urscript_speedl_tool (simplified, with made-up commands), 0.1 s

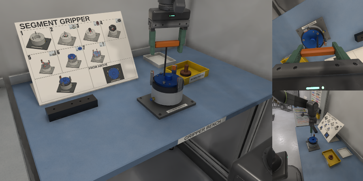R 96 239 656, 0 100 0, -98 0 -22, 79. Base. Camera 459, 1 51 86, 100 -1 0

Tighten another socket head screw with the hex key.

speedl(in_tool([0.020, 0.007, 0.016, -0.08, 0.02, -1.72]), a=5)
rq_move(94)
set_base([0.000, 0.000, 0.00])
